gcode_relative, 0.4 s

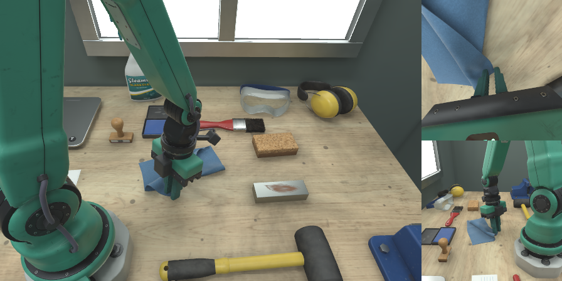R 209 -6 15, -21 1 -98, -5 -100 0, 13. Camera 13 -289 514, 53 47 -70, 68 -74 3

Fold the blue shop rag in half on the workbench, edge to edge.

G91 G1 X0.5 Y0.3 Z0.0 A-0.1 B-0.1 C0.0 S7.4
